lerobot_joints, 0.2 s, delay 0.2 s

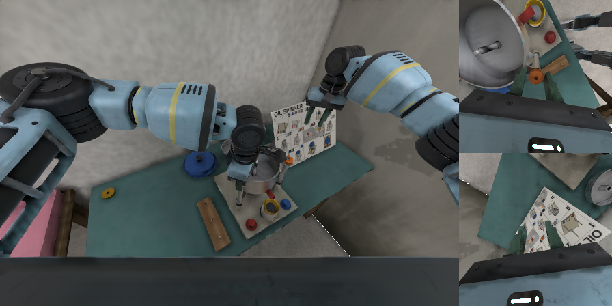R joints 106 33 -79 56 83 -97 39, 625 -320 285, 1 1 -100, 29 96 1, 38. L joints 117 7 -104 99 97 -76 158, 398 -38 230, 1 -1 -100, -92 38 -1, 36. Torso joints 476. Base. Camera 144 0 636, 67 0 -74, 0 -100 0
{"right_j1.pos": 105.5, "right_j2.pos": 33.3, "right_j3.pos": -78.9, "right_j4.pos": 56.4, "right_j5.pos": 83.4, "right_j6.pos": -97.5, "right_j7.pos": 39.2, "right_grip.pos": 35, "left_j1.pos": 116.8, "left_j2.pos": 6.8, "left_j3.pos": -103.6, "left_j4.pos": 98.9, "left_j5.pos": 97.5, "left_j6.pos": -76.0, "left_j7.pos": 157.7, "left_grip.pos": 33, "t1.pos": 476.1, "forward.pos": 0.0, "left.pos": 0.0, "turn_left.pos": 0.0}

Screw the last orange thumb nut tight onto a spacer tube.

{"right_j1.pos": 106.0, "right_j2.pos": 33.5, "right_j3.pos": -78.8, "right_j4.pos": 56.7, "right_j5.pos": 83.5, "right_j6.pos": -97.7, "right_j7.pos": 39.3, "right_grip.pos": 35, "left_j1.pos": 115.8, "left_j2.pos": 7.2, "left_j3.pos": -101.9, "left_j4.pos": 98.8, "left_j5.pos": 96.8, "left_j6.pos": -77.8, "left_j7.pos": 118.4, "left_grip.pos": 0, "t1.pos": 474.1, "forward.pos": 0.1, "left.pos": -0.2, "turn_left.pos": 0.0}
